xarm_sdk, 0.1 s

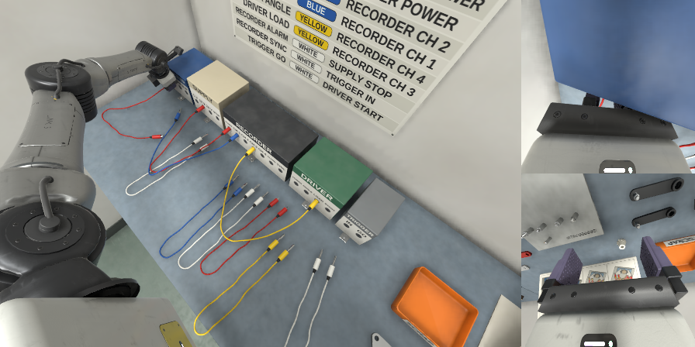R 356 -446 957, 0 0 -100, 0 100 0, 94. L 398 839 881, 18 35 -92, 8 -94 -34, 22. Base. Head 50 62. Camera 202 49 1510, 30 36 -88, 77 -64 0
right.set_servo_cartesian([355.8, -446.0, 957.3, -179.9, 0.0, -179.9])
right.set_gripper_position(850)
left.set_servo_cartesian([398.3, 839.3, 880.6, -159.7, -11.4, 1.0])
left.set_gripper_position(199)
base.move(0.0, 0.0, 0.0)
head.move(49.9, 61.9)

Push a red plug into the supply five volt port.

right.set_servo_cartesian([355.6, -445.8, 957.2, -180.0, 0.0, -179.9])
left.set_servo_cartesian([393.5, 836.8, 888.6, -159.7, -11.4, 0.9])
